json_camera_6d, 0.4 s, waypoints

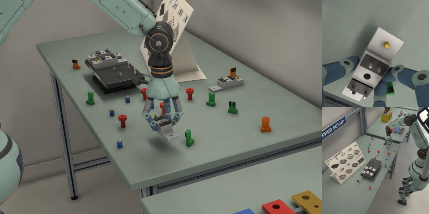R 13 46 1433, 6 90 43, 90 -24 36, 23, tips 0 -32 147, 6 12 141, -6 12 141. Base. Camera 724, -6 -90 -43
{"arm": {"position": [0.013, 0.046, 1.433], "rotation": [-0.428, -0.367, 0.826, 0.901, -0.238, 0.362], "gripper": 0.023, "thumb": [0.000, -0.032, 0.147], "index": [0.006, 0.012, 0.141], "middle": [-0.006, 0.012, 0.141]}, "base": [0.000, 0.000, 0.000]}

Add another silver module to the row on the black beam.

{"arm": {"position": [-0.023, -0.003, 1.504], "rotation": [-0.671, -0.277, 0.688, 0.738, -0.330, 0.588], "gripper": 0.008, "thumb": [0.000, 0.007, 0.126], "index": [0.003, -0.016, 0.130], "middle": [-0.004, -0.016, 0.131]}, "base": [0.000, 0.000, 0.000]}
